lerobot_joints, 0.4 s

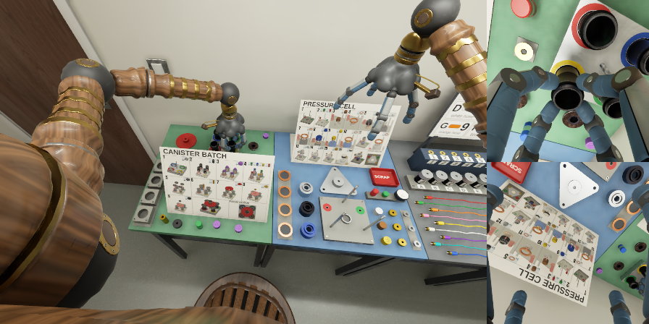R joints 35 74 -63 90 72 -115 -43, 750 -215 1236, 0 0 -100, 0 100 0, 195, tips 0 -110 179, 109 0 179, 0 109 179, -109 0 179. L joints 45 84 -115 90 83 -66 -51, 708 278 941, 0 1 -100, 17 99 1, 37, tips 0 28 179, 29 0 179, 0 -29 178, -28 0 178. Torso joints 486. Base. Camera 108 23 1719, 54 18 -82, 31 -95 0
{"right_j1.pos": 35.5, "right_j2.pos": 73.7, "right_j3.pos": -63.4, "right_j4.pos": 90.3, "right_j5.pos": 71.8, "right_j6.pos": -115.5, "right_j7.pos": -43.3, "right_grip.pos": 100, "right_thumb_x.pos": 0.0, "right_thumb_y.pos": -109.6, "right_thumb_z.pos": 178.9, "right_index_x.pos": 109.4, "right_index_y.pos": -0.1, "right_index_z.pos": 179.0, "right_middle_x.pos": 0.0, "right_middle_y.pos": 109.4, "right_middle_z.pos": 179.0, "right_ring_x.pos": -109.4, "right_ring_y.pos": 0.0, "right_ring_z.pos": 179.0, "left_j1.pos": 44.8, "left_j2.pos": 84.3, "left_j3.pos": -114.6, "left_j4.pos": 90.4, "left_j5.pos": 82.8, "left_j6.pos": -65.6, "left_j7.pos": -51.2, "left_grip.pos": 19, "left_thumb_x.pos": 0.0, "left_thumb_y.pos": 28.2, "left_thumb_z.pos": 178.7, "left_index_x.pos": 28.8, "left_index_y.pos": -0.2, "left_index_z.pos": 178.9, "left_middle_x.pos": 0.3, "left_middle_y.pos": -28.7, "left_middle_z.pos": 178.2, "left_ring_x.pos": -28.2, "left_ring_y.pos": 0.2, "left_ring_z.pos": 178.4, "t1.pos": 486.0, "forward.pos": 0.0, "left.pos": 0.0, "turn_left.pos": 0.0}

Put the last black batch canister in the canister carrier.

{"right_j1.pos": 35.5, "right_j2.pos": 73.7, "right_j3.pos": -63.3, "right_j4.pos": 90.3, "right_j5.pos": 71.8, "right_j6.pos": -115.5, "right_j7.pos": -43.3, "right_grip.pos": 100, "right_thumb_x.pos": 0.0, "right_thumb_y.pos": -109.6, "right_thumb_z.pos": 178.9, "right_index_x.pos": 109.3, "right_index_y.pos": -0.1, "right_index_z.pos": 179.0, "right_middle_x.pos": 0.0, "right_middle_y.pos": 109.3, "right_middle_z.pos": 179.0, "right_ring_x.pos": -109.3, "right_ring_y.pos": -0.1, "right_ring_z.pos": 179.0, "left_j1.pos": 44.2, "left_j2.pos": 83.1, "left_j3.pos": -115.9, "left_j4.pos": 89.0, "left_j5.pos": 82.0, "left_j6.pos": -64.2, "left_j7.pos": -51.4, "left_grip.pos": 12, "left_thumb_x.pos": 0.0, "left_thumb_y.pos": 8.1, "left_thumb_z.pos": 167.6, "left_index_x.pos": -0.2, "left_index_y.pos": 0.3, "left_index_z.pos": 162.9, "left_middle_x.pos": 0.0, "left_middle_y.pos": -1.2, "left_middle_z.pos": 162.5, "left_ring_x.pos": -0.2, "left_ring_y.pos": 1.7, "left_ring_z.pos": 162.4, "t1.pos": 485.6, "forward.pos": -0.1, "left.pos": 0.1, "turn_left.pos": 0.0}
